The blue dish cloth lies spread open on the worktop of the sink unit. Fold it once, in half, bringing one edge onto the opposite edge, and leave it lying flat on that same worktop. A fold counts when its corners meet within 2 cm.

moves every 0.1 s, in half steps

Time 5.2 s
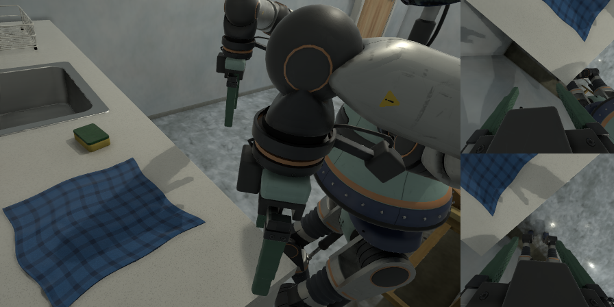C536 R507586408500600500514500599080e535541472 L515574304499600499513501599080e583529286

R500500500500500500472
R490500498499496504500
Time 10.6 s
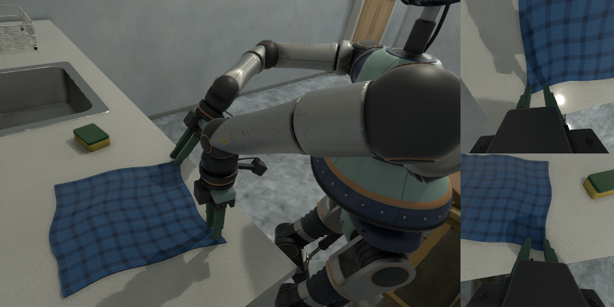C536 R472625410448582476458500591025e535571488 L501625353500600500459500591024e542527309

R500530502 L500528500
R500512500
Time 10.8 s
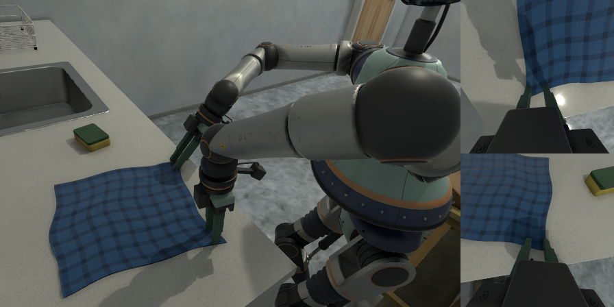C536 R472628410448582476458500591025e536573488 L501628353500600500459500591024e540528309

L502508500
L500508500500500498500
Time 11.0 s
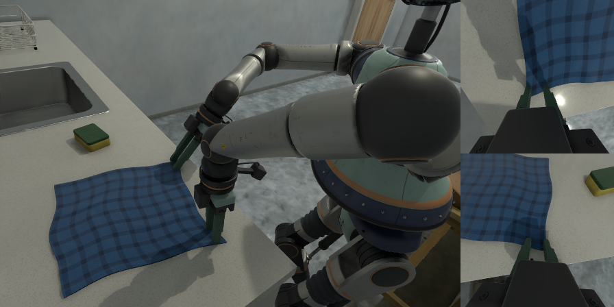C536 R472628410447581476458500591025e536573488 L501628354499600500459500591024e540528309

hold
hold
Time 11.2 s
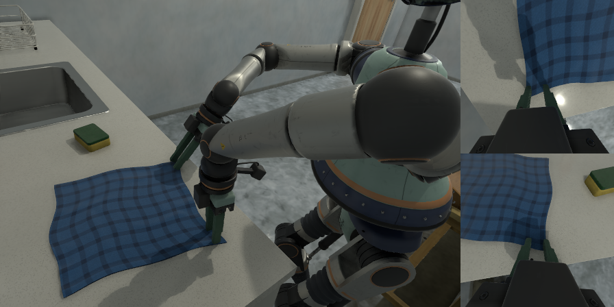C536 R472628410447581476458500591025e536573488 L501628354500600500459500591024e540528309

R501508496500500498490 L499506504500500500490
R503506495500500498490 L499506506500500500490
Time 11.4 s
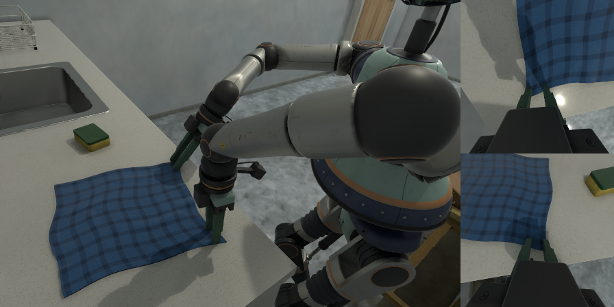C536 R472628409447581476458500591019e536573488 L501628354499600500459500591019e540528310

R504506491500500498490 L496506507500500498490
R504506491500500498492 L496506507500500498492
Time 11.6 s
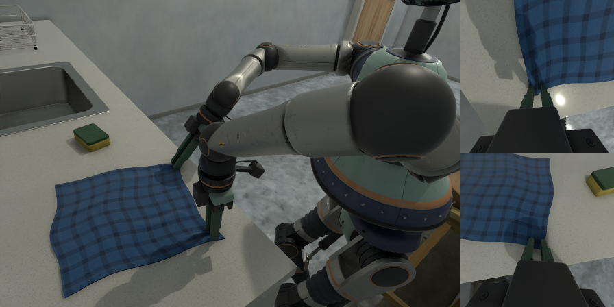C536 R473628409447581476458500591009e535573487 L501628355500600500459500591010e540528310

R503506495500500498493 L499506506500500500493
hold
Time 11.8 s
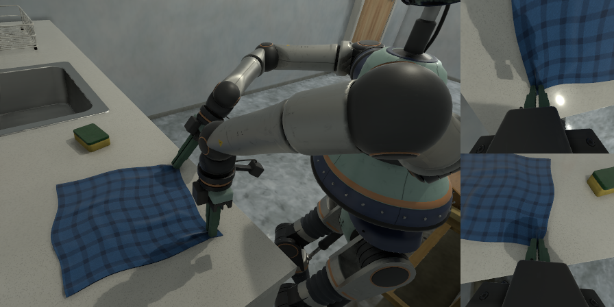C536 R473628408447582476458500591004e535573487 L500628355499600500459500591004e539528311

R500506498500500498495 L502506499500500498495
hold
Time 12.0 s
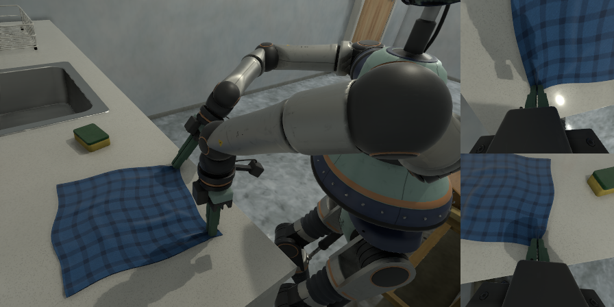C536 R473628408447582476458500591002e535573487 L500628356500600500459500591002e539528311

hold
R502504500 L502504499
R504488501501500496500 L504488499501500496500
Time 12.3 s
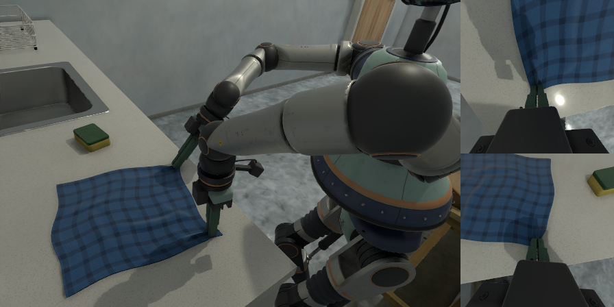C536 R473628408448582476458500591002e535573487 L500628356500600500459500591002e539528311

R509468504504500493500 L510468502504500493500
R518442509506500491500 L518442509505500489500
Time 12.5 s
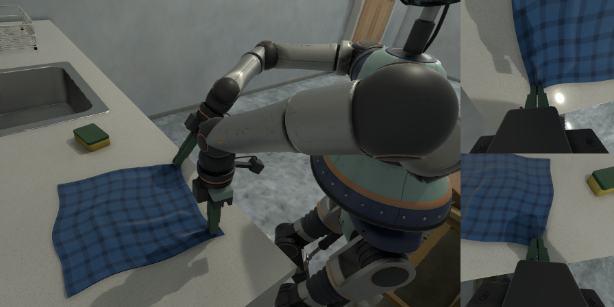C536 R474625409450583477458500591002e535570487 L501625356502600501459500591002e541527310

R531428514507500487500 L531426514503500486500
R550424523508500485500 L550422523504500484500
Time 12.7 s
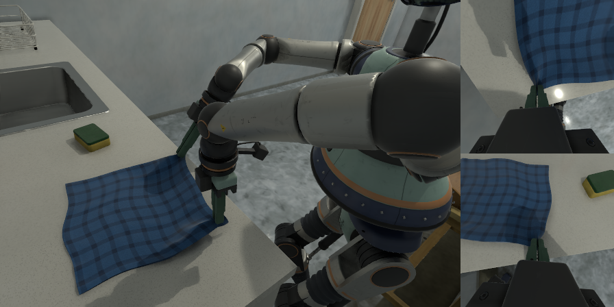C536 R476619410452585479459500591002e535565488 L504619357506600502459500591002e543525308

R565426529509500488500 L564426531504500484500
R568440532509500490500 L568440532502500484500e523484491
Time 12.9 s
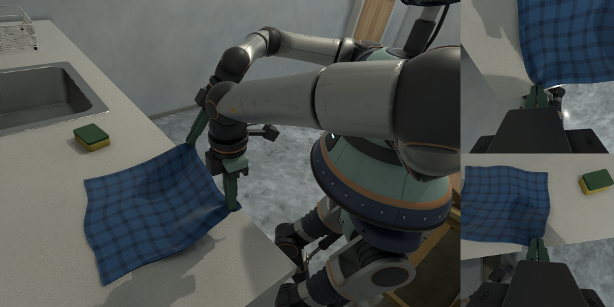C536 R482611412456588481459499591002e536560490 L510610359511599504459501591002e547522307

R563460528506502491500 L561458528501500488500e512502486
R537482518 L535480517e505508489
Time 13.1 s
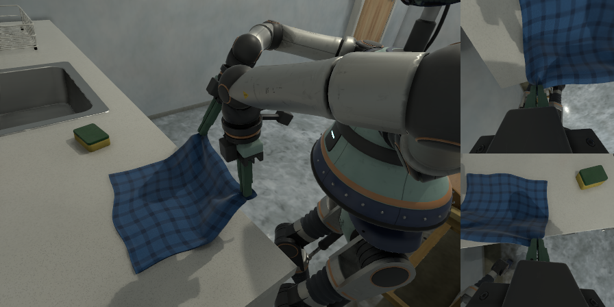C536 R489604416459590484459498591002e537557493 L517604363516599504459503591002e548522306

R511496505502500499500 L511496505501500496500
R500500500 L502500500
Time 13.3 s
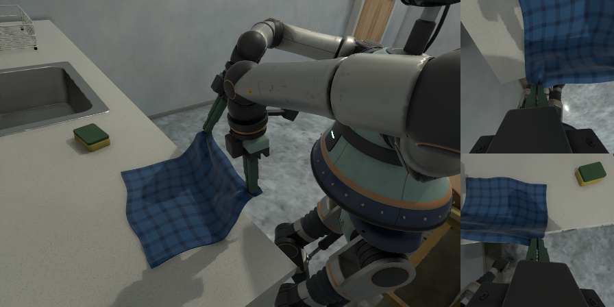C536 R492603417460590485459498591002e537556494 L520603364517598504459503591002e549522306

hold
hold
hold
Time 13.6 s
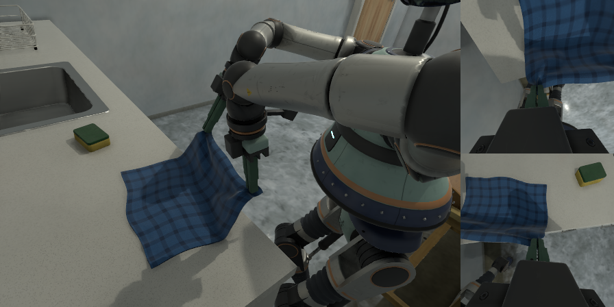C536 R492603417460591485459497591002e537556494 L520603364518598505459503591002e548522306

hold
hold
R475502492500500498500 L483502496
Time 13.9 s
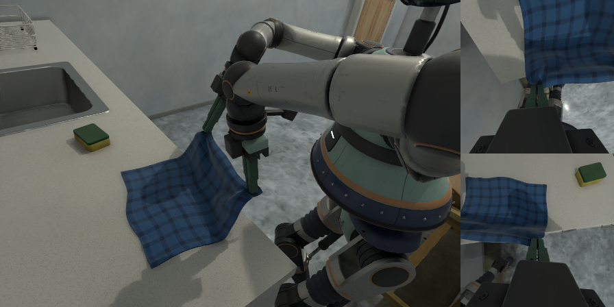C536 R492603417460591485459497591002e537556494 L520603364518598505459503591002e548522306

R447504480501500496500 L465504491502500500500
R429512472 L450512485504500499500
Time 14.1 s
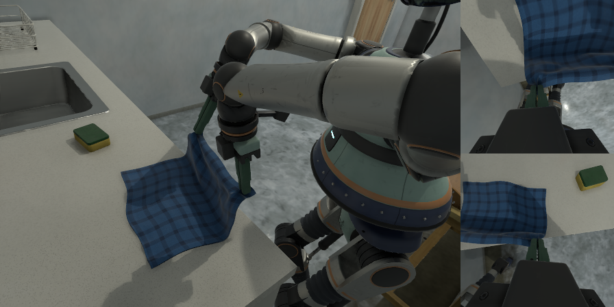C536 R485604414462592485459498591002e536556490 L515603363519598506459502591002e547523306

R422516468500500498500 L443518481504498501500
R418522467498500500500 L438522478
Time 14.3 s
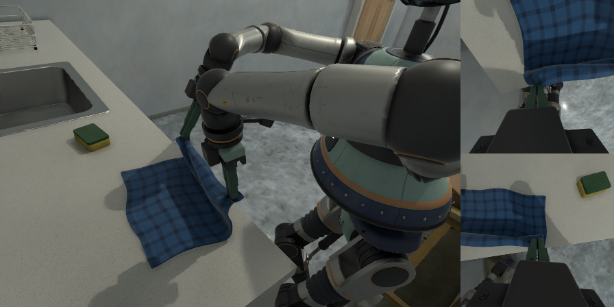C536 R476606411464592485459498591002e534557483 L508605361519598507458501591002e545525307

R420528467498500500500 L436528476502500500500
R423538468496500501500 L437538474
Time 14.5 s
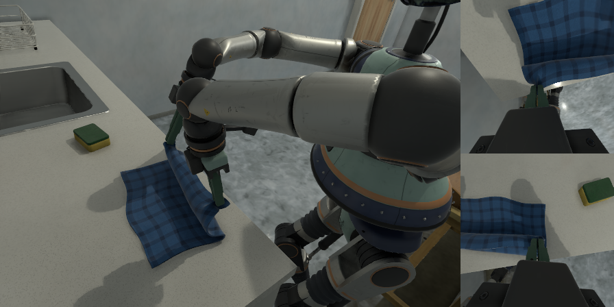C536 R469608408464592485459499591002e532559475 L503608359519598508459501591002e542527308

R430546468 L438546470
R445548474495500503500 L447548474
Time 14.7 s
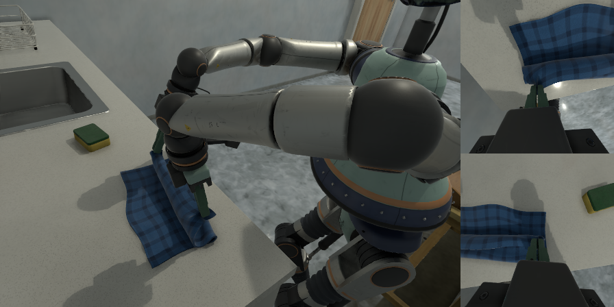C536 R460614404464592483459501591002e532562467 L495614355520598508459501591002e538531310

R460542479495498503500 L460544479
R478526490 L478526488
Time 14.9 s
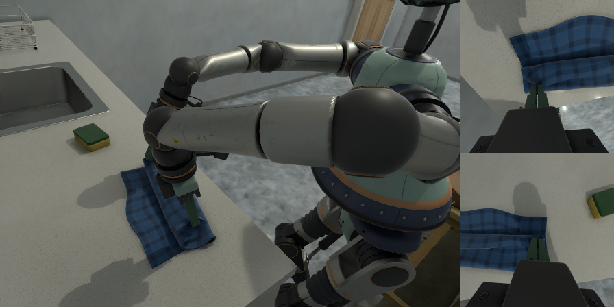C536 R457619402464591481458502591002e532564461 L491619353519598508458500591002e536534311

R493510496 L493508496500500502500
L500500500
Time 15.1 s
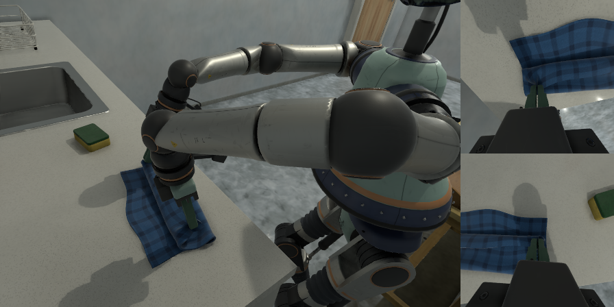C536 R456619402463591481458502591002e532565460 L491619353519598508459500591002e535534311

hold
R502496500 L502498500
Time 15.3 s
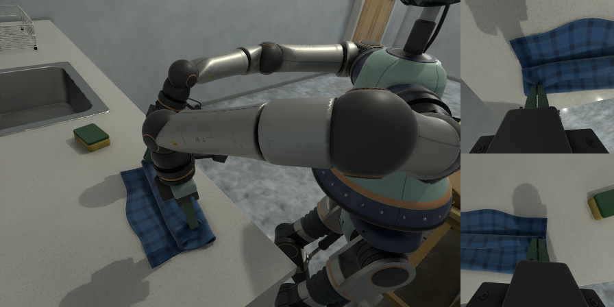C536 R456619402463591481458502591002e532565460 L491619353518598508459500591002e535534311

R511482505502502499500 L511482505
R524468510506502500500 L524466510
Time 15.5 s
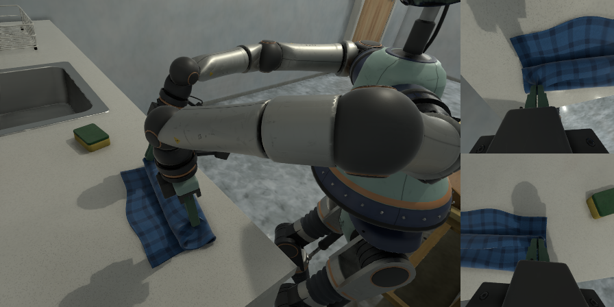C536 R458617402463591483458501591002e532564461 L492616354518598508459500591002e536533311

R536460513 L536460513
R542460513502500499500 L542460513
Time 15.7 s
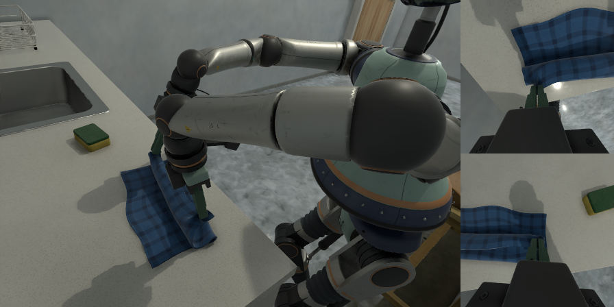C536 R462612404463592484459499591002e532562465 L497612355518598508459500591002e539531309

R540468512 L540468512
R531482508 L531480508
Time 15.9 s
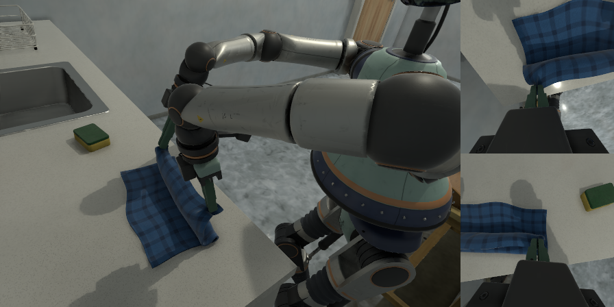C536 R465609405463592484459499591002e532559470 L500609356518598508459500591002e541528308

R507504498 L507502498
R485524488 L485524488
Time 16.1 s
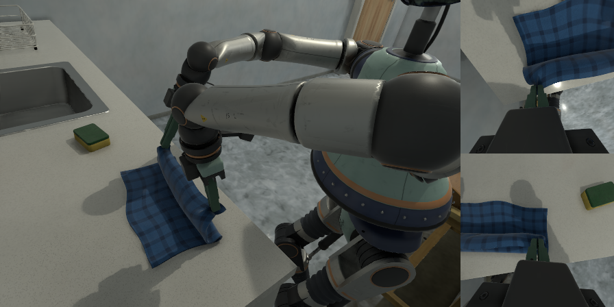C536 R466610405464592484459499591002e532559471 L501610355518598508459500591002e542528307

R471536482 L471538482
R468538481 L470540482
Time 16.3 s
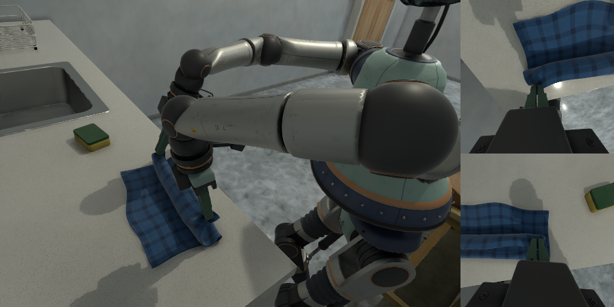C536 R463614403464592484459499591002e532561467 L497614354519598508459500591002e540530308

R472534487 L473534485
R480528491 L480526489
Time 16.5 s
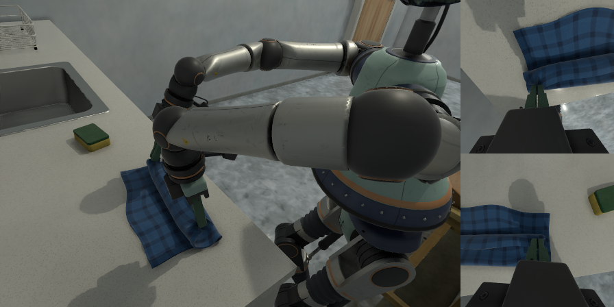C536 R460618401464592484458499591002e532563462 L495618352519598508459500591002e538532309

R489516495 L489516495
hold
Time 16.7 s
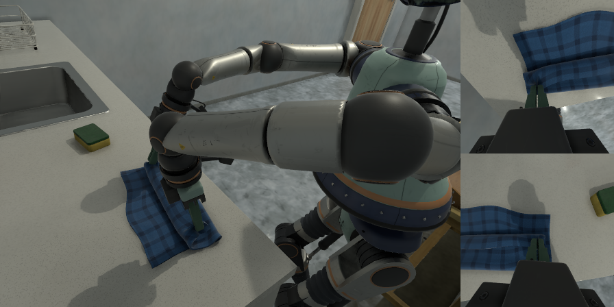C536 R459619401464592484459499591002e532564460 L494619352519598508459500591002e537533309

hold
hold
hold
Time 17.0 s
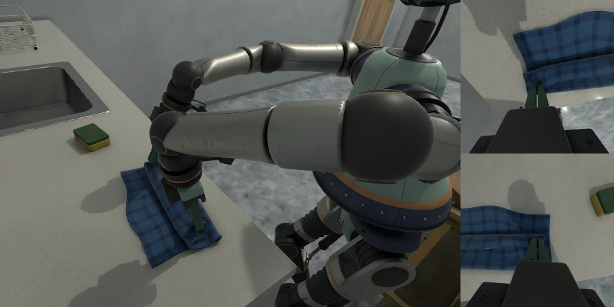C536 R459619401464592484458499591002e532564460 L494619352518598508459500591002e537533309

R490498499496500501500 L490498498
R482500498493500502500 L482500498
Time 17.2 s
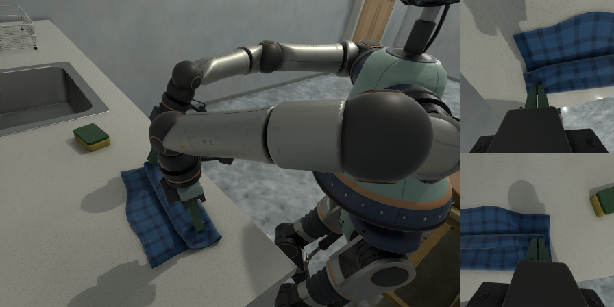C536 R458619401464592483458500591002e532564460 L493619351518598508459500591002e537533309

R481518495490498506500 L481518495501500504500
R483532494492498508500 L485534494500500506500
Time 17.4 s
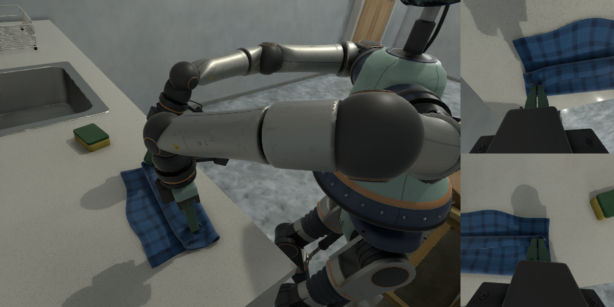C536 R457620400463591481458502591002e532566460 L491619351518598508459500591002e536534310

R491524496 L491526496501500504500
hold
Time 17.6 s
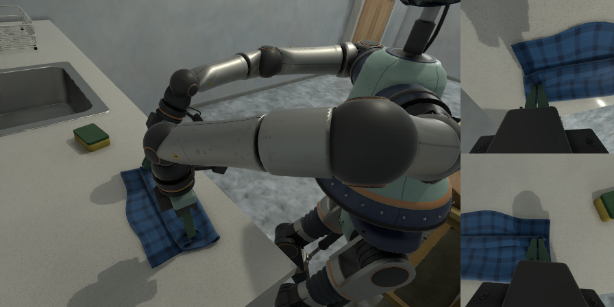C536 R455624400460589478457503590002e532568460 L490624351516598509459499591002e535536310

R500502500
hold
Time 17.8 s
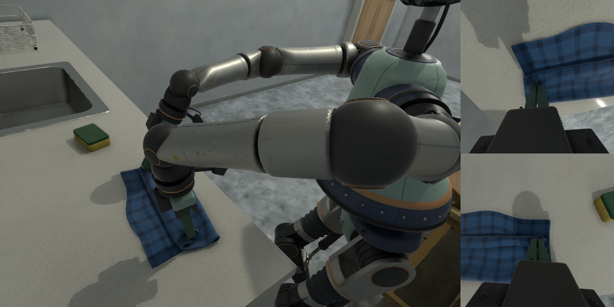C536 R455624400460589478458503590002e532568460 L490624351516598509459498591002e535536310

R500500500500500500514 L500500500500500500514
hold
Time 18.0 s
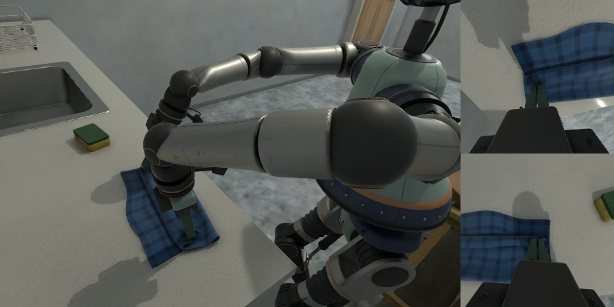C536 R455624400460589478458503590002e532568460 L490624351515598509459498591002e535536310

hold
hold
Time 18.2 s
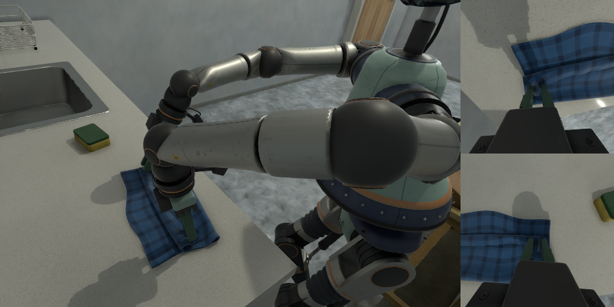C536 R455624400460589478458503590016e532568460 L490624351515598509459498591016e535536310

R504500501 L501500502500500502500
R517500506509502490500 L514498510497500505500
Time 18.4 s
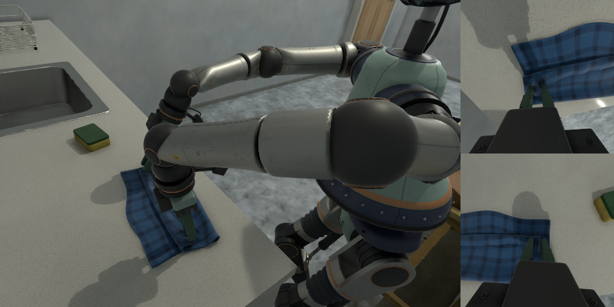C536 R455624400460589478458503590016e532568461 L490624351515598509459498591016e535536310

R532502512515502481500 L524498519494500507500
R540510506511500480500 L523508524495500505500
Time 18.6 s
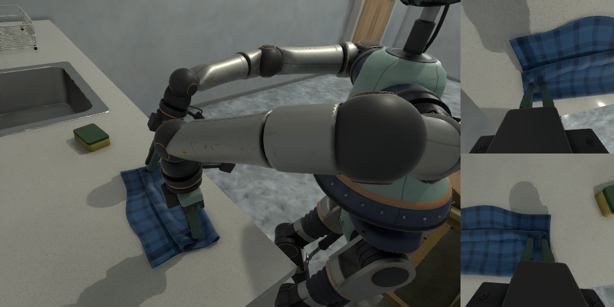C536 R459624401466593484458501591016e532567458 L492623353512599507459499591016e537534310

R534522503506498483500 L516520527
R519526499 L508524518
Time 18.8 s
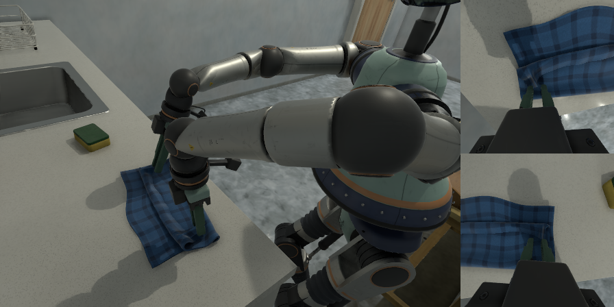C536 R462625401471595486458501591016e532567457 L494625355511599505459500591016e536533311

R507520498501500496500 L503522505
R502510499 L500512500
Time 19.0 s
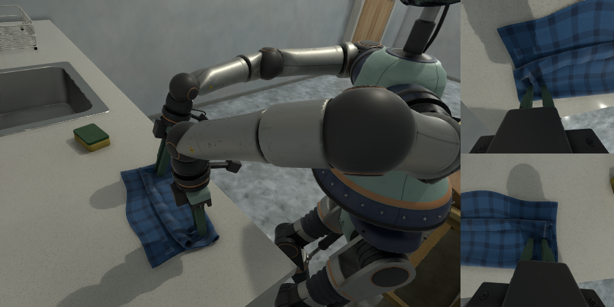C536 R464628401474595486458501591016e533568457 L494627356512599505459500591016e535534312

hold
hold
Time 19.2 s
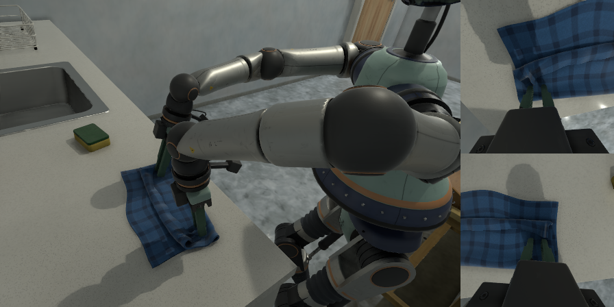C536 R464628401474596486458502591016e533568457 L494628356511599505459500591016e535534312

R498500501499500504500 L500502500
R495496503500500508492 L498496500502500500492
